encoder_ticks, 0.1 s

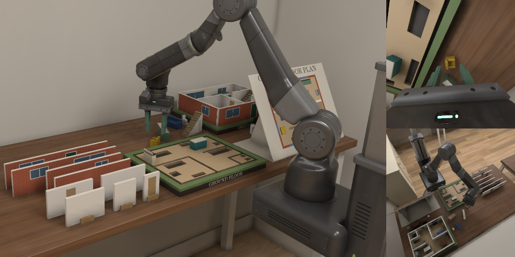R joints -23 46 76 0 57 -100, 596 161 863, 0 0 -100, 83 55 0, 44. Torso joints 410. Base. Camera -667 1121 1460, 70 -63 -35, -65 -76 6
1781,2577,2913,2044,2701,913,44,410,0,0,2048

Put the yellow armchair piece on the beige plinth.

1780,2580,2914,2044,2697,912,44,410,0,0,2048
